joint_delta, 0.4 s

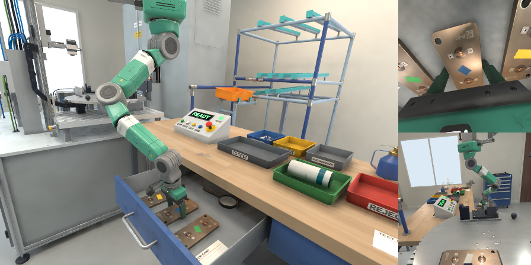R joints -30 53 -125 86 60 -57 -73, -11 354 14, -16 -8 -98, 44 -90 0, 77. Torso joints 223. Camera 103 1000 528, -27 -92 -28, -96 27 5

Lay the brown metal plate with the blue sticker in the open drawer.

R499498499497500501499515
